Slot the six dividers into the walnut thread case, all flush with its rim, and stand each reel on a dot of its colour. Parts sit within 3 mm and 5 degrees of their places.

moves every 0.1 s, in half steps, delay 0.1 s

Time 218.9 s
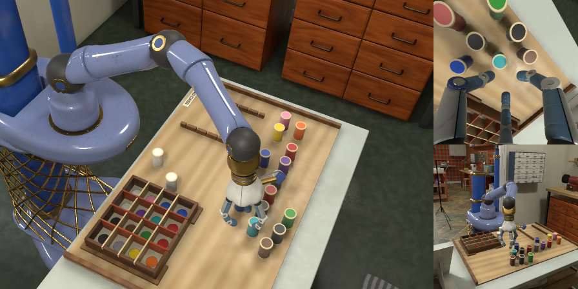C549 R536770419513599490478493403044t500470646i526515646m474515646e482700493

R575508497498494493500
R547512499
R521510499
R507510498
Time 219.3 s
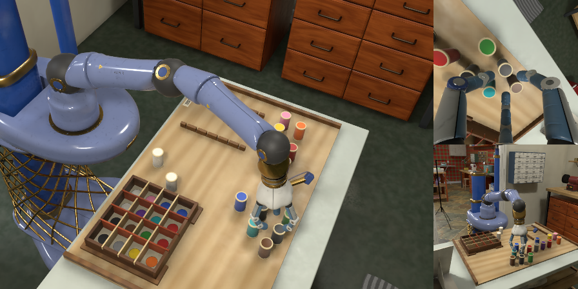C549 R552771419516598489482492402044t500470646i526515646m474515646e484713482

R500506500
hold
R500500500
hold
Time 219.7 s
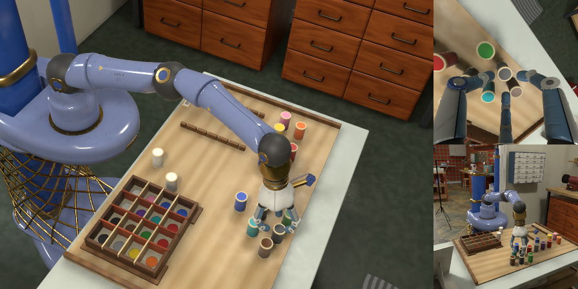C549 R553772419517598489482492402044t500470646i526515646m474515646e484713482

hold
R508512501499500497500
R514524502497500495500
R512532502
R506530502499500497500t500501500i498499500m502499500
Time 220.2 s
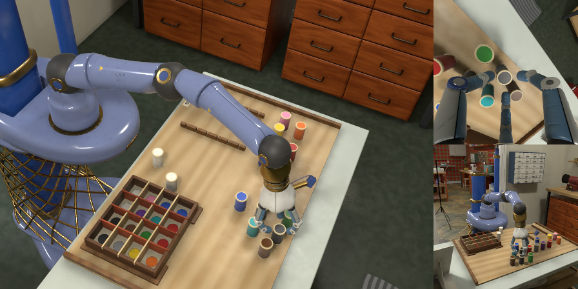C549 R555776419519597488482492402044t500470646i526515646m474515646e485715483

R500522500t500507500i496497500m504497500
R500512500t500509500
R498506499t500504500i496497500m504497500
Rt500503500i496498500m504498500
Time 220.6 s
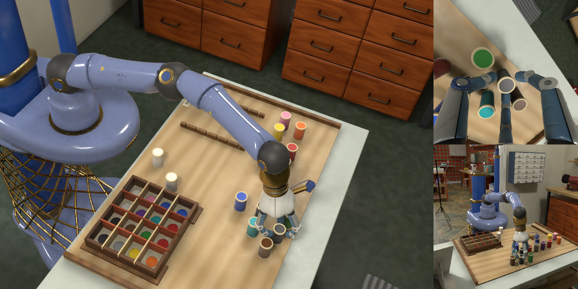C549 R555780419520597488482492402035t500476646i523513646m477513646e485715484

R500498500t500500501i498499500m501499500
Rt500509496i488493494m512493494
Rt500519491i477487486m524487486
Rt500521489i474485484m527485483
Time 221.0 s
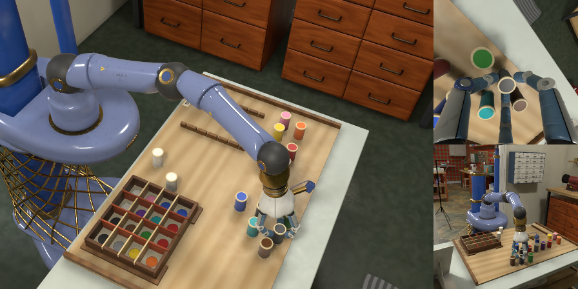C549 R555780419520597488482492402030t500478646i521512646m480511646e485715484

Ri476486486m525486485
Rt500519490
R500498500
R500484500
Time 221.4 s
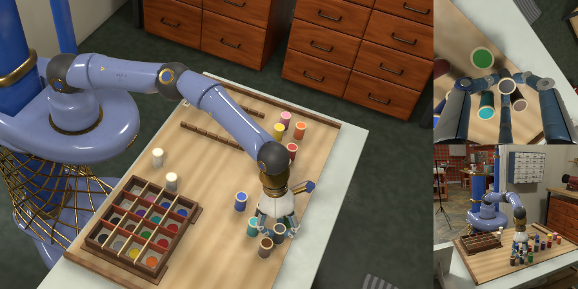C549 R555780419520597488482492402027t500479645i519511645m481511646e485715484

R500466500
R499440502
R492420499
R455424496
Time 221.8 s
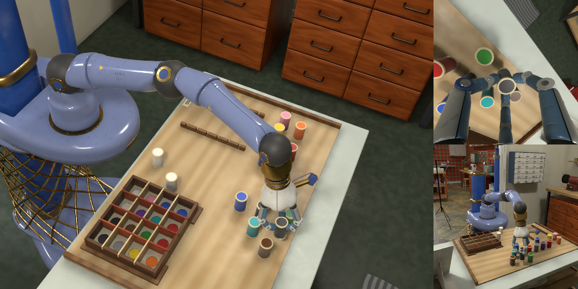C549 R555771419520597488482491402027t500479645i519511645m481511646e484713483

R414442493e484418556
R387466497501500503500
R377488497503500505500
R371500495
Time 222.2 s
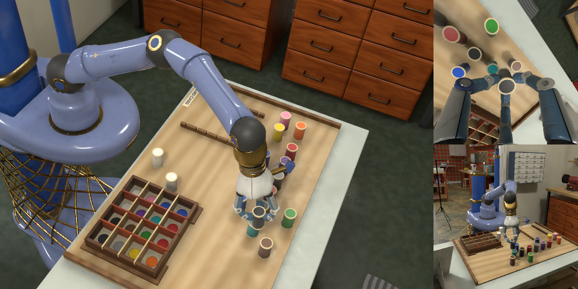C549 R536760418520597488482492402027t500480645i519511645m481511646e480697492

R369504495503500505500e466444527
R369504495504500508500
R370502493504500508500
R370500493502500507500i476487486m526487484
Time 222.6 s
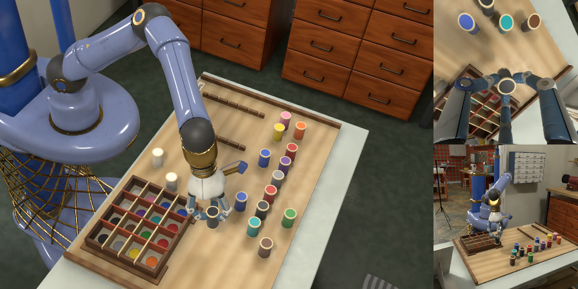C549 R504761417517598491482494402027t500480645i519511645m480510646e469680498

R369500495502500507500e462464500
R371496495504500508500e463468498
R373494496e460468495
R371496495503500505500
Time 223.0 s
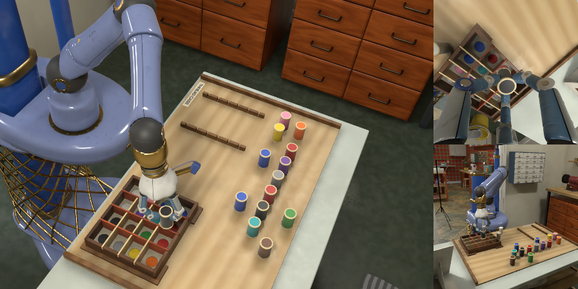C549 R480760416514599492483495402027t500480645i520511645m481511646e462674499

R373500496503502505500
R378504494503500505500
R385506492503500505500
R416510493
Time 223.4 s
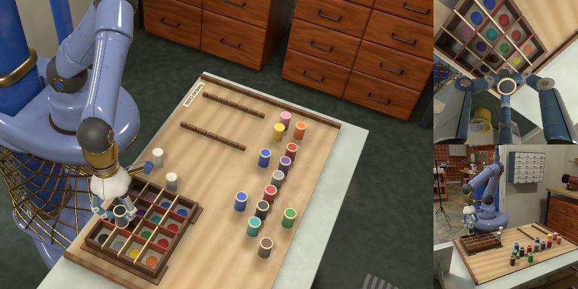C549 R453761416513599493483496402027t500480645i520511645m481511646e452667496

R451512496e496502488
R479512499e506504494
R494510500
R498506499499500502500
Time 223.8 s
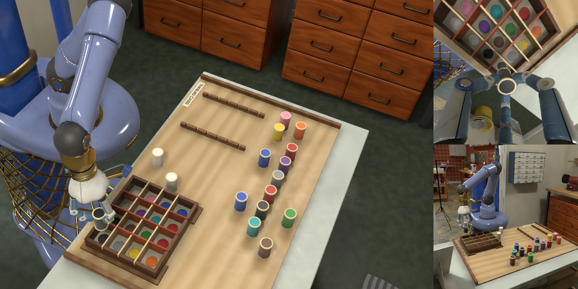C549 R443763415512599494483496402027t500480645i520511645m481511646e449667492

R500504500
hold
hold
hold
R499512502498500499500
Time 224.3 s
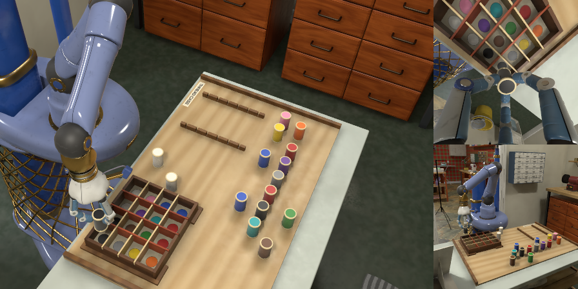C549 R443764415511599494483496402027t500480645i520511645m481511646e450667492

R497528503
R497542503497500497500
R497548501t500519490i475488486m527487483
R499544502
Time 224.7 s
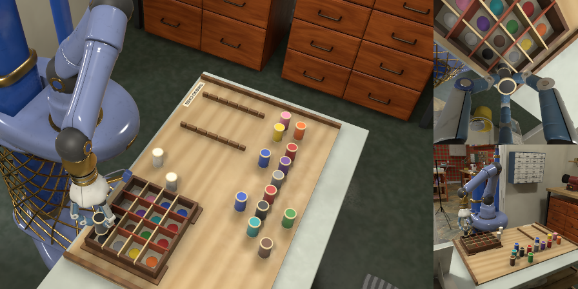C549 R443770415512599492483494402027t500480645i520511645m481511646e450668490

R500536500
R500526500
R499518502t500514493i480490490m522490488
R500510500t500505498i493496497m508496497
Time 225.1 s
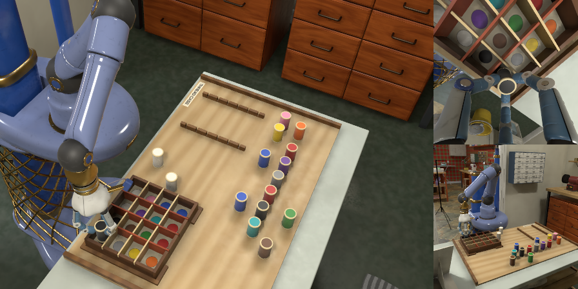C549 R443778416512599492483494402027t500480645i519511645m481511646e452670487

R500506500t500499500i501500500m499500500
Rt500499500i501501500m499500500
Rt500498500i501501500m499501500
Rt500498500i501501500m498501500
Rt500496500i502502500m497502500
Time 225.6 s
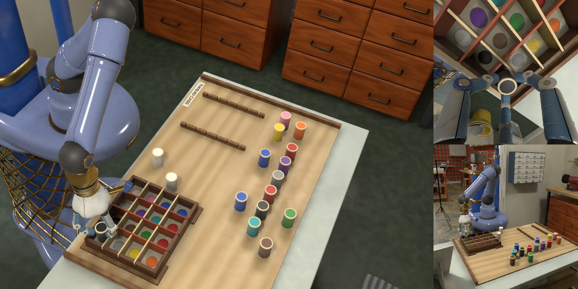C549 R443780416512599492483494402032t500477645i522512646m478512646e452671486

Rt500497500
Ri501501500
Rm498501500
R501498498
R501496496m498501500
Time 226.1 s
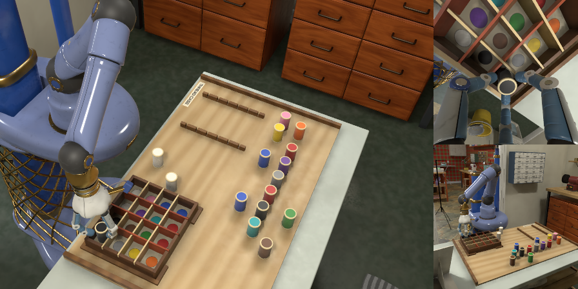C549 R443780416512599492483494402038t500474645i524514646m476514646e452671486

R501490496t500499500
R500482500t500497501i501501501m499500501
R499470502i502501501m499500501
R506462502t500497501e497490522
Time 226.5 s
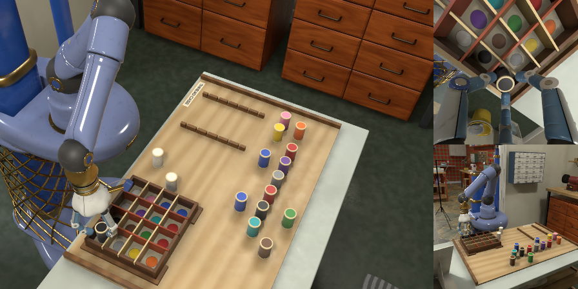C549 R443777415512599492483494402041t500472646i524514646m474514646e451670487

R541464509e510496533
R581472516501498503500
R603484521501494503500
R612494524503492503500m500501500
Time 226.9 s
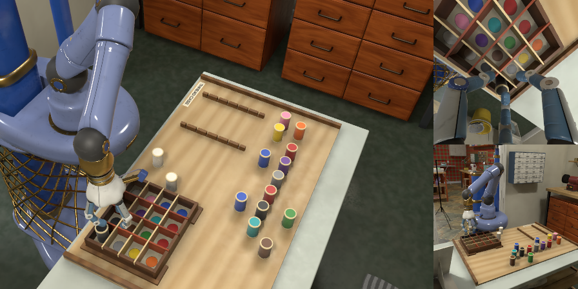C549 R458769418511599492485494401043t500470646i525515647m474514647e455669495

R616498525503492503500
R618500524503490503500e546530526
R620500525503488503500
R620500525503488505500
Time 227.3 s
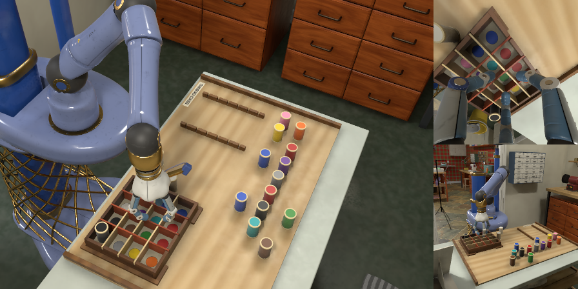C549 R484769424508600496492496400043t500470646i525515647m474515647e465676501

R618500524503488505500
R616502524504488506500
R618502524503488503500
R618502524503488503500e542554493
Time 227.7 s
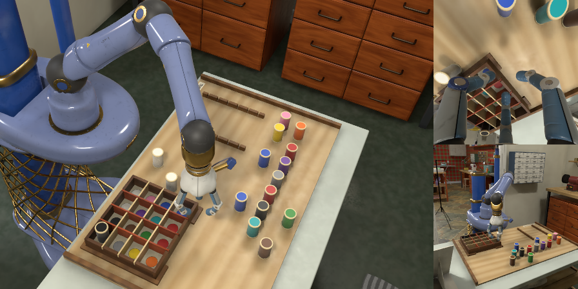C549 R506769428503600498500498400043t500470646i525515647m474515647e472683502

R618500524503490503500e541560484
R619502522501492503500e536564474
R611504522502492501500e532566466
R599508520
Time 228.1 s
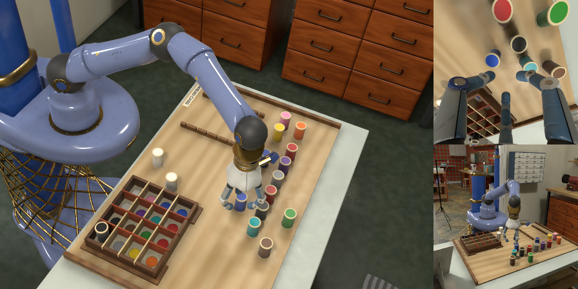C549 R535770434499600500508500400043t500470646i525515647m474515647e483700496

R570514512501498498500
R540516507
R516512501
R507508498
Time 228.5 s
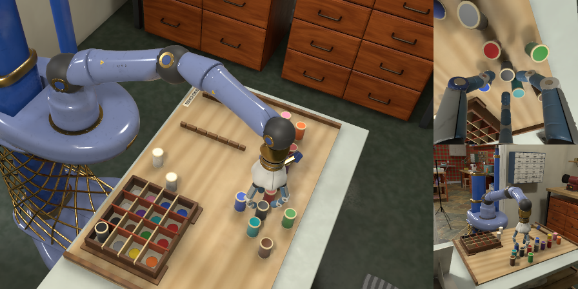C549 R546773437499600500509500400043t500470646i525515647m474515647e486709491

hold
hold
hold
R501510498
R501522496
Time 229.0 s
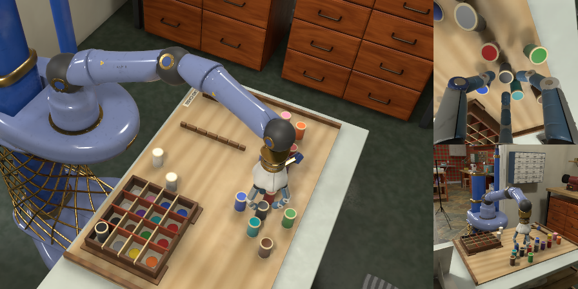C549 R546773436500600500509500400043t500470646i525515647m474515647e486709491

R501526496
R501524498t500502500i497498500m503498500
R500518500t500504500i496497500m504497500
R502510501t500504500i495497500m504497500
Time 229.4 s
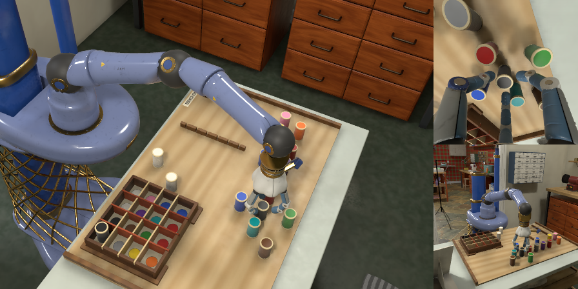C549 R546779436500600501509501400041t500471646i524514647m475514647e486711490

R502504501t500504500i495497500m505497500
Rt500504500m504498500
Rt500499500i499500500m501500500
Rt500507497i490495495m510494495
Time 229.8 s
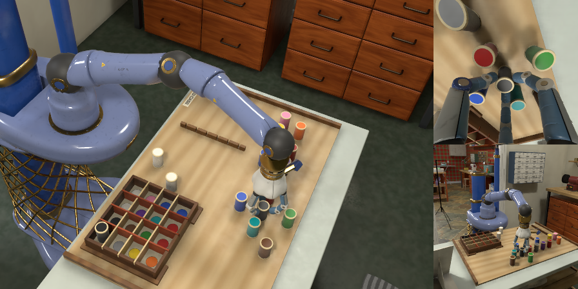C549 R546780436500600500509500400031t500475647i519511647m479512647e487711490

Rt500514494i483490490m518489490
Rt500516493i481489489m519488489
hold
hold
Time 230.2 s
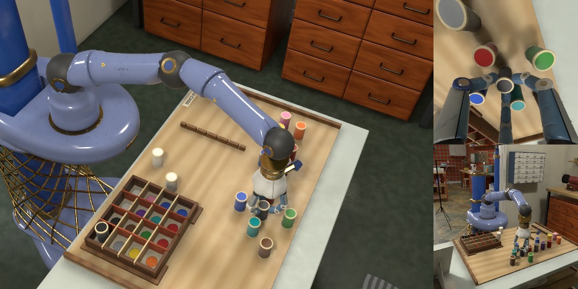C549 R546780436500600500509500400028t500477646i517510645m481511646e487712490

R497484501m519488489
R499466502t500515493
R500438500
R494418498
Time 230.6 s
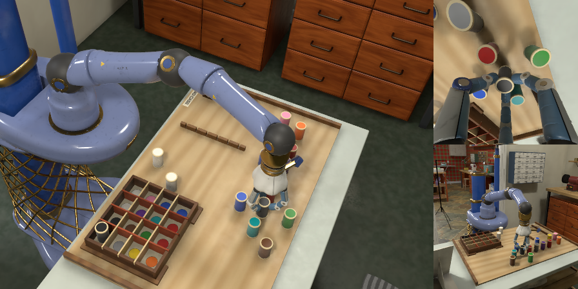C549 R546775436500600500509500400027t500477646i517510645m481511646e486710490

R456424494
R415442489500502500500t500518492i479487488m522486487e474420548
R388466488500504500500t500517492i480488488m520486488e466418558
R378488487499506502500t500519491i478486486m523485486e462426551
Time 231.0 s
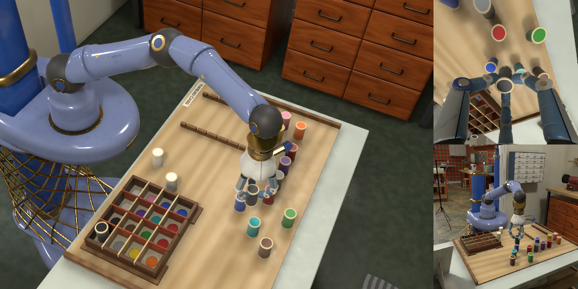C549 R534760434501600500508500400027t500477645i517510645m481511646e481698494

R373496490501506503500t500522489i475485484m526484483e460434539
R372498494501508503500t500523489i474484483e456440532
R370500491501510503500m526484483e455446523
R375500490501508503500t500522489e456454513
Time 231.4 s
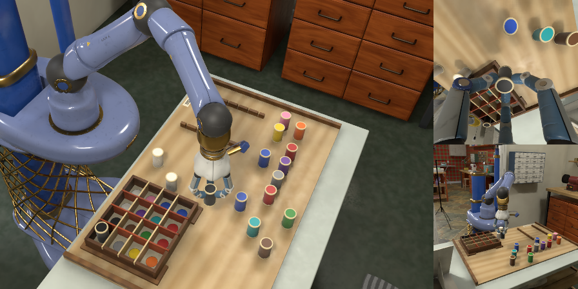C549 R503759432502600501502501400027t500477645i517510645m481511645e470679505

R373500488499508504500e455458508
R372500487499510504500i475485484e455462502
R372498487501508503500e455466496
R372498487501506503500
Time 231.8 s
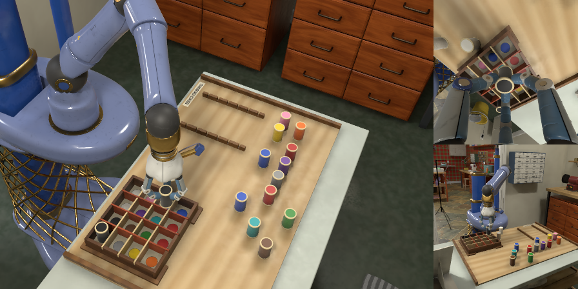C549 R479759430501600500496500400027t500477645i517510645m481511645e461672506

R375500488499506502500
R386504488499506502500
R416510491
R451514495
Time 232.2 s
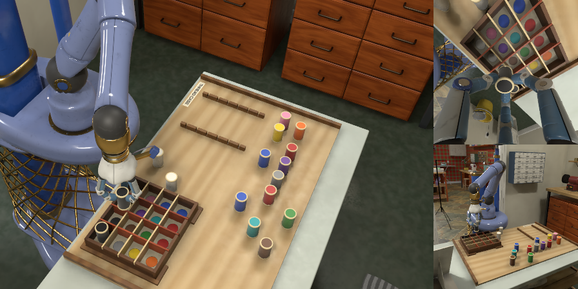C549 R453760428502600500492501400027t500477645i517510645m481510645e450665503

R479514499
R494512500t500519491i479486487m522486486
R498506499t500515493i484489491m517488490
R500502500
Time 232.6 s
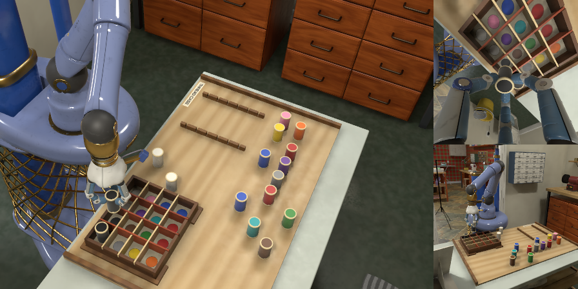C549 R449763428501600500492501400027t500477645i517510645m481510645e449665501

Ri483489491
Rt500516493m518489490
hold
hold
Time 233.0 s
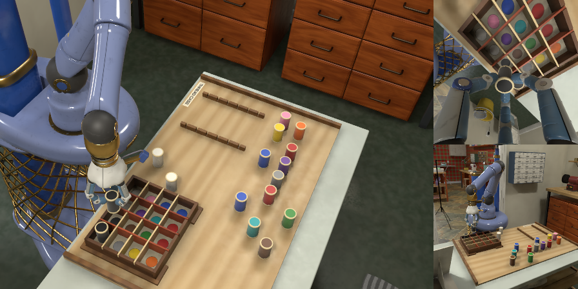C549 R449763428501600500492500400027t500477646i518510646m481510646e449665501

R501514498502500501500
R501530496
R499544496502500501500e528520478
R499550497502500501500t500517492i482488489m519488489e529522476
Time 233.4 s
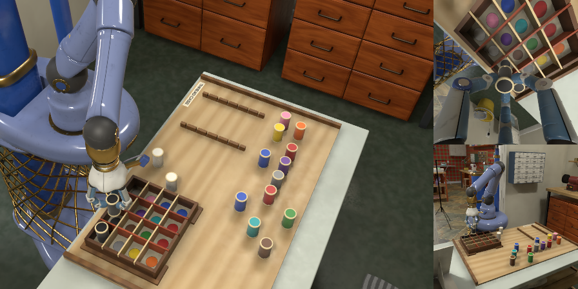C549 R449767427500600502492502400027t500477646i518510646m481511646e451666500

R501548498t500519491i479486487m521486487
R500540500t500521490i477485485m524485485
R499526502t500522489i475484484m525484484
R499516502t500517492i481488489m519488489
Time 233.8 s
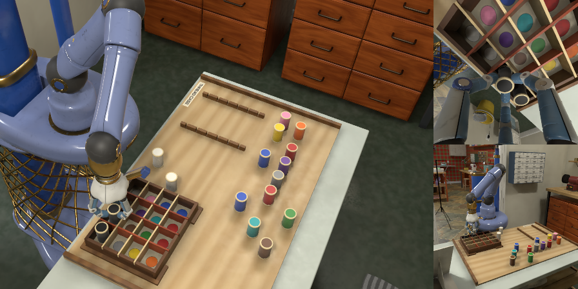C549 R449777427500600503492502400027t500477645i518509646m481510645e456670495

R500510500t500506498i493496497m507496497
Rt500499500i501500500m499500500
R500502500t500499500i501501500m499501500
Rt500499500i501501500m499501500
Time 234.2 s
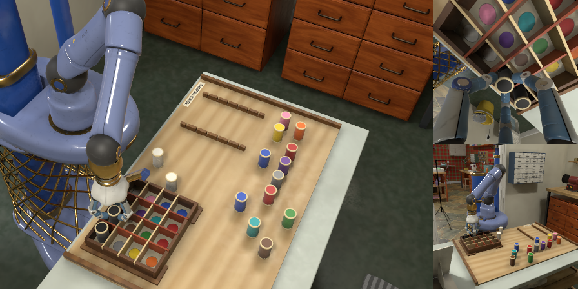C549 R449779427500600502492502400030t500475646i519510646m480511646e457671494

Rt500498500i502501500m498501500
Rt500496500i503502500m497502500
hold
Rt500499500i504503500m497502500
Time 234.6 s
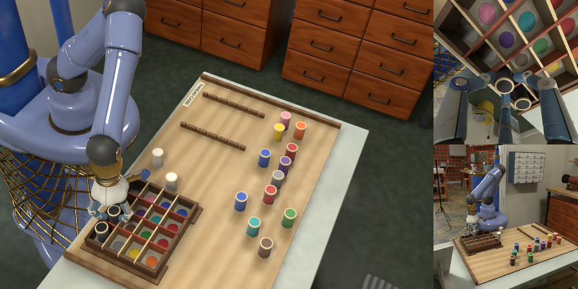C549 R449779427500600502492502400036t500472646i522512646m478513646e457671494

R500498500
R500492500t500500501i503502501m498501501
R499482502t500499501
R501472503
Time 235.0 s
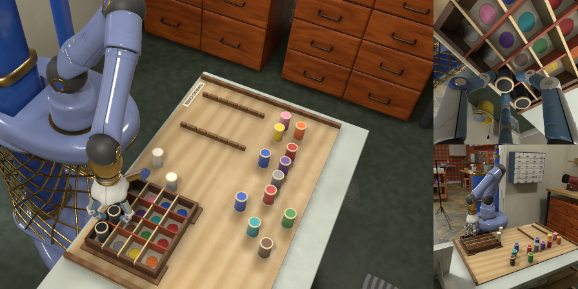C549 R449778427500600502492502400042t500471646i525514646m475514646e457671494

R505466504
R530466525500504500500
R554472547500508500500
R572484564500514500500e508496566
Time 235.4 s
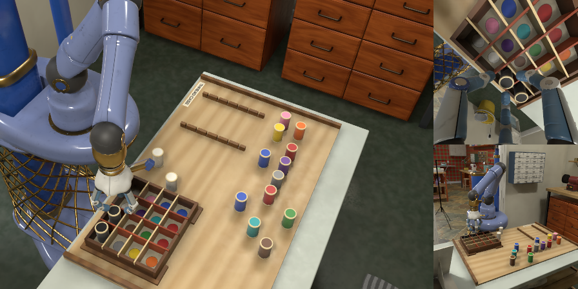C549 R455770433500600502489502401043t500470647i526515647m474515647e454667503

R579494568500520500500e517506569
R584498572500524500500
R579500572500524500500
R573504566500518500500
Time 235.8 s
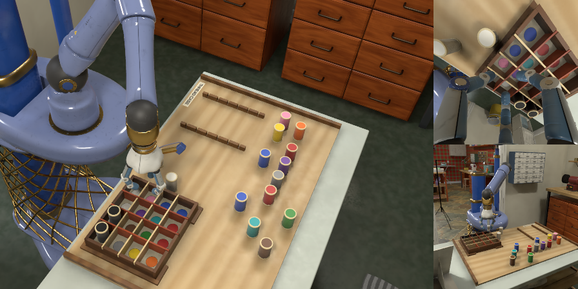C549 R473770448500600501472501404043t500470647i526515647m474515647e457669518

R565506557500514500500
R546512540
R524514523501502498500
R510512509
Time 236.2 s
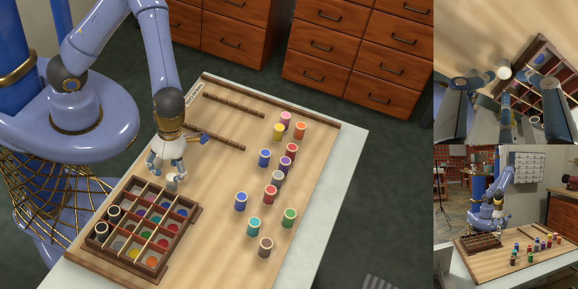C549 R483772457499600500466500406043t500470647i526515647m474515647e459671525

R501508503
hold
R500502500
hold
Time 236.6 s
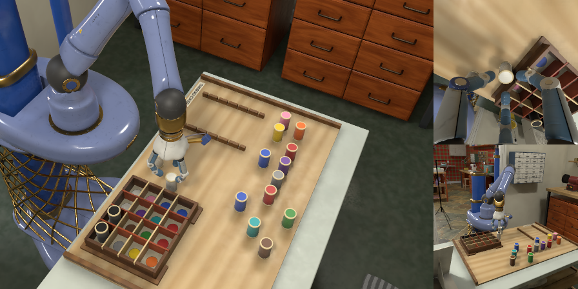C549 R484773458500600501466501406043t500470647i526515647m474515647e460671525

hold
hold
R498512499
R499524502
R500526500e515512499
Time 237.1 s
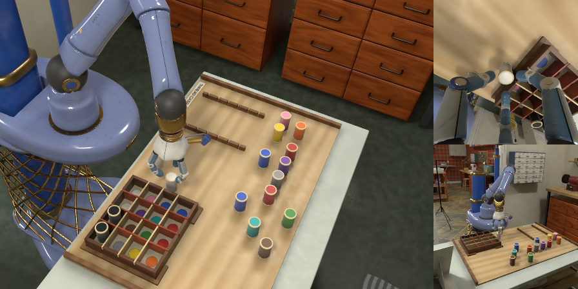C549 R484774458500600501466501406043t500470647i526515647m474515647e460672525

R500522500t500503500i497499500m503499500e515512499
R498516499t500506500i495497500m505497500
R500512500
Rt500506500i495497500m505497500
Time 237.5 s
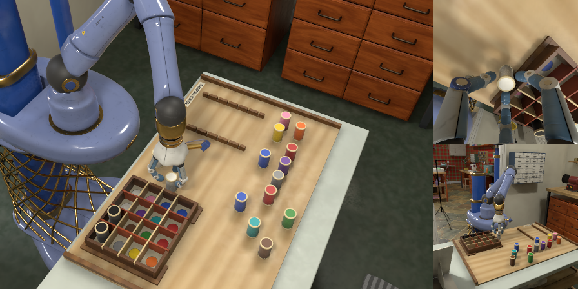C549 R484779458500600501466501406038t500473647i524514647m477513647e463674524

Rt500504498i495497498m505497498
Rt500509496i488493494m512493494
Rt500514493i481489490m519489490
Rt500514494
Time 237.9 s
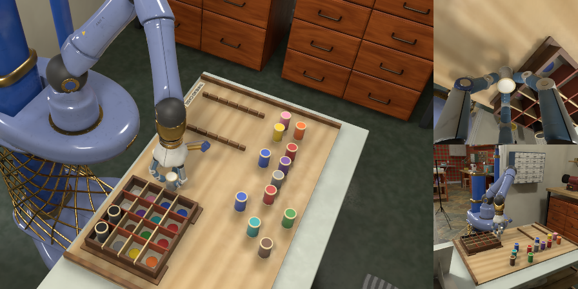C549 R484780458500600501466501406028t500478646i520511646m481511646e463674524

Rt500516493i480489489m520489489
Ri479489489m521489489
hold
R500498500t500515493i480489489m520489489
R500484500
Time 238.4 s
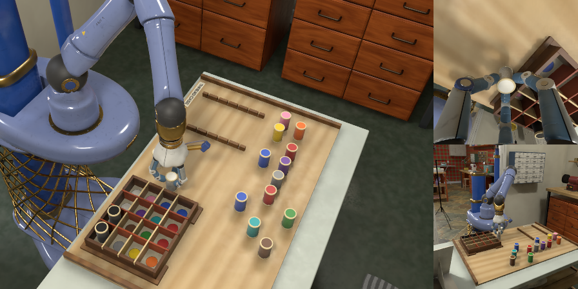C549 R484780458500600501466501406027t500479646i519511646m481511646e463674524

R498466499
R497438501
R492420498
R468426481
